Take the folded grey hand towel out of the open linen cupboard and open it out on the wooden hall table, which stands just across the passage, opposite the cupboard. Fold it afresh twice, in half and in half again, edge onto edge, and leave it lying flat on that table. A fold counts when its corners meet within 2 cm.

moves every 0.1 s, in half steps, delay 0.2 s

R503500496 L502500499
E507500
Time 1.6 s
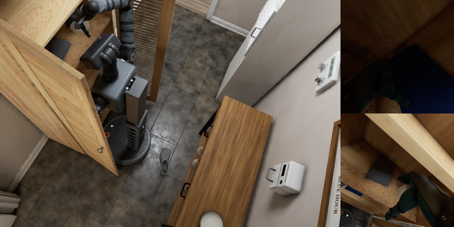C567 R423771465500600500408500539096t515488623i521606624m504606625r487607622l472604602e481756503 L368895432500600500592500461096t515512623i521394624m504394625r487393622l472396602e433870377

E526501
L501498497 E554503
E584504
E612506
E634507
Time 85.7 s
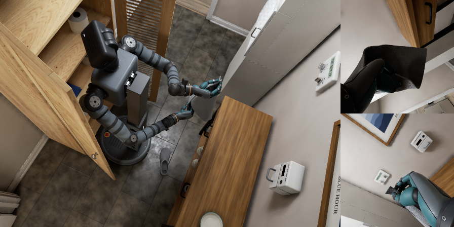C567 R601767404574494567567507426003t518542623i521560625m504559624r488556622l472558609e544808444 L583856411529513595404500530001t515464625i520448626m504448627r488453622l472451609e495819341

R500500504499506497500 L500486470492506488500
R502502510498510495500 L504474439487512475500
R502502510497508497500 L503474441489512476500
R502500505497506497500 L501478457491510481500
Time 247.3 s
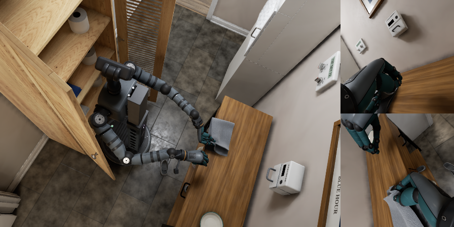C567 R626883358592517464463569438002t509536625i521552626m504554628r487549623l473549609e545864440 L608868322569570484428569496000t515458623i522449625m504450625r487449622l472448609e492863325

hold
hold
hold
Li499503499
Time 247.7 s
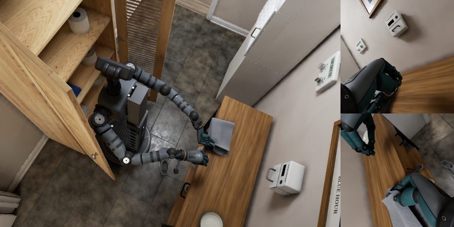C567 R625884358592517463463570439002t509536625i521552626m504554628r487549623l473549609e545864440 L608868322569570484428569496000t515458623i522449625m504450625r487449622l472448609e492863325

R497500505
hold
hold
hold
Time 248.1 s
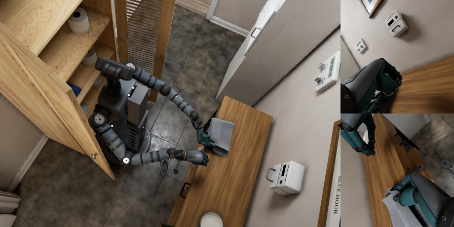C567 R626884358592517463463570439002t509536625i521552626m504554628r487549623l473549609e545864440 L608868322569570484428569496000t514458623i521449625m504450625r487449622l472448609e492863325

hold
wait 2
R496496501501500502500
R496494501501498502500t507519494i500491497m500493496r500502500l499503500
R498492501t506504498i500504500m500504497r501506499l498510501
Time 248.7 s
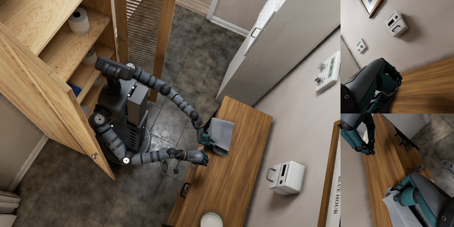C567 R626883358591518464462570439002t509536625i521552626m504554628r487549623l473549609e545864440 L608868322569570484428569496000t514458623i521449625m504450625r487449622l472448609e492863325

R496494501t506491499i500509499m500512499r500516500l499522501
R496494501t505487500i499516500m500514498r500516500l500518500
R494494502t504485500i499518499m500513499r500512500l501511499
Rt501492500i500512499m500506499r500509499l501506499
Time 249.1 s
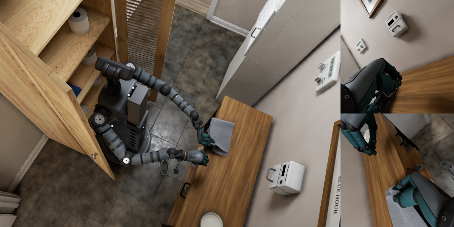C567 R626883358592518464463570439016t514531624i521559626m504564626r487562622l471567610e545863440 L608868322569570484428569496000t514458623i521449625m504450625r487449622l472448609e492863325

R492496502t500498500i500504499
R482496504i500499499
R470498505i500499500 Li500502499
R459498509
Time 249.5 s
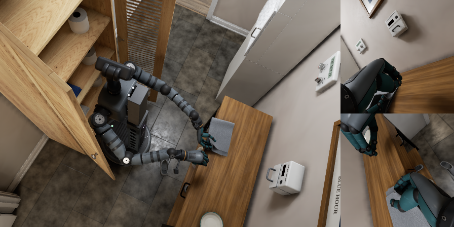C567 R623882358592518464463570439032t515523625i521571625m504570625r487570621l472572609e545864441 L608868322569570484428569496000t514458623i521449625m504450625r487449622l472448609e492863325

R451498512498500501500
R452492520491498505500
R457486529482494510500
R471478539478492516500
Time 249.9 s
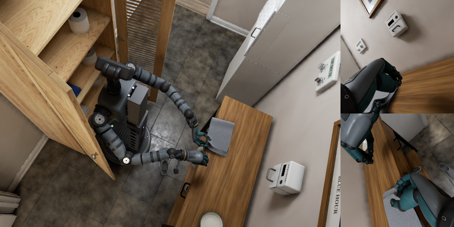C567 R613881362592519465462566435032t515523625i521570625m504570625r487571621l472572609e545869450 L608868322569570484428569496000t514458623i522448625m504450625r487449622l472448609e492863325

R484474543476494516500
R494480527484496509500
hold
R498498501
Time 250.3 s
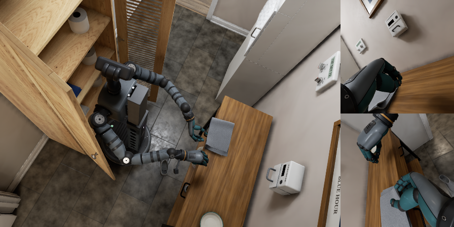C567 R610877369591523466459553426032t515523625i521570625m504570625r487571621l472572609e543873459 L608868322569570484428569496000t514458623i522448625m504450625r487449622l472448609e492863325

R498498501500500500500
hold
R499498504497498503500t500503500i500497500m500497500r500498500l500497500
R506494519478486516500t500505499i500498499m500499499r500497500e497504511
R513488534457474531500t501509498i500495499m500498499r500494500l500494500e495504525
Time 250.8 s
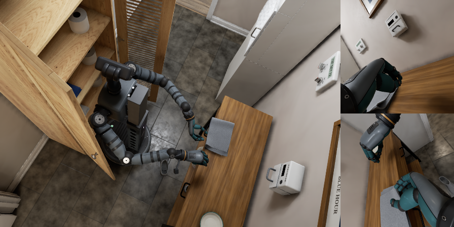C567 R611877369591523466459552425031t515524625i521570625m504570625r487570621l472572609e543873459 L608868322569570484428569496000t514458623i522448625m504450625r487449622l472448609e492863325

R517486541448468536500t500504500i500496500m500496500r500496500e495504529
R520488542448468536500t500501500i500499500m500499500r500496500l500496500e497502528
R520490542449468538500t500505499i500498500m500498500r500497500e496498527
R520490542447468538500t500502500i500497500m500497500r500496500l501495500e497498522
